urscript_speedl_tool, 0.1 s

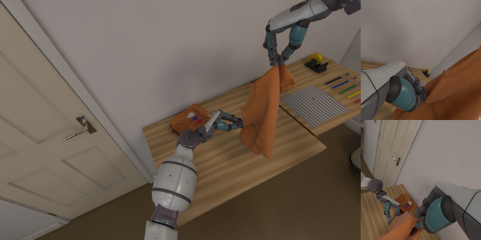R 236 353 489, -2 100 0, -80 -1 60, 0, tips 20 48 154, 31 63 155, 6 60 152. L 154 661 486, 95 29 -9, -10 0 -100, 0, tips 18 -58 151, 32 -61 154, 6 -62 155. Base. Camera 1734, -13 77 63, 99 16 0

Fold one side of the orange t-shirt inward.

speedl(in_tool([-0.023, -0.008, 0.027, -0.05, 0.09, 0.12]), a=5) # right
rq_move(255) # right
set_thumb([0.000, 0.000, 0.000]) # right
set_index([0.000, 0.000, 0.000]) # right
set_middle([0.000, 0.000, 0.000]) # right
speedl(in_tool([0.040, 0.026, -0.047, 0.14, -0.25, -0.07]), a=5) # left
rq_move(255) # left
set_thumb([0.000, 0.000, 0.000]) # left
set_index([0.000, 0.000, 0.000]) # left
set_middle([0.000, 0.000, 0.000]) # left
set_base([0.000, 0.000, 0.00])
